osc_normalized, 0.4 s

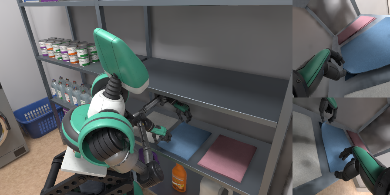R 377 180 42, 10 0 -99, 99 3 10, 47, tips 15 16 125, 24 78 125, 6 78 126, -10 40 66, -22 39 60. L 567 353 46, 18 -15 -97, -74 64 -23, 21, tips 15 -29 125, 24 -65 125, 6 -65 125, -10 -41 66, -21 -39 59. Camera 222 -805 872, 7 88 -47, 99 -12 -7

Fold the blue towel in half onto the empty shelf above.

[-0.005, 0.002, -0.120, 0.012, 0.039, 0.000, -0.04, 0.000, 0.000, 0.000, 0.000, 0.000, 0.000, 0.000, 0.000, 0.000, 0.000, 0.000, 0.000, 0.000, 0.000, 0.000, 0.004, -0.008, -0.104, 0.018, 0.009, 0.000, 0.56, 0.000, 0.000, 0.000, 0.000, 0.000, 0.000, 0.000, 0.000, 0.000, 0.000, 0.000, 0.000, 0.000, 0.000, 0.000]
